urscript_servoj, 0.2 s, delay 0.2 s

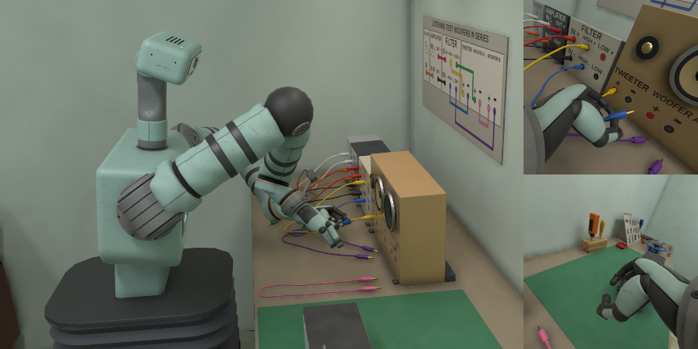R joints 130 24 -113 121 -134 110 -14, 431 -63 972, 52 6 -85, 26 -96 9, 12, tips 14 23 90, 14 56 92, 5 37 62. L joints 37 76 -70 122 -7 -69 -152, 502 288 856, 73 -55 -39, -58 -81 7, 2, tips 14 -26 91, 16 -45 93, 6 -37 53. Torso joints 228. Base. Camera 288 -1239 1562, -1 94 -33, 100 -2 -9
servoj([2.2605, 0.4227, -1.9743, 2.1087, -2.3302, 1.9233, -0.2418]) # right
rq_move(218) # right
set_thumb([0.014, 0.023, 0.090]) # right
set_index([0.014, 0.056, 0.092]) # right
set_middle([0.005, 0.037, 0.062]) # right
servoj([0.6516, 1.3284, -1.2145, 2.1252, -0.1136, -1.2018, -2.6533]) # left
rq_move(248) # left
set_thumb([0.014, -0.026, 0.091]) # left
set_index([0.016, -0.045, 0.093]) # left
set_middle([0.006, -0.037, 0.053]) # left
set_torso([0.228])
set_base([0.000, 0.000, 0.0000])

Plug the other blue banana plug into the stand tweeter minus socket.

servoj([2.2594, 0.4219, -1.9747, 2.1082, -2.3308, 1.9229, -0.2412]) # right
set_thumb([0.014, 0.022, 0.090]) # right
set_index([0.014, 0.057, 0.092]) # right
servoj([0.6918, 1.1854, -1.1421, 2.1454, 0.3110, -1.6836, -2.7550]) # left
rq_move(255) # left
set_thumb([0.016, -0.039, 0.084]) # left
set_index([0.019, -0.031, 0.084]) # left
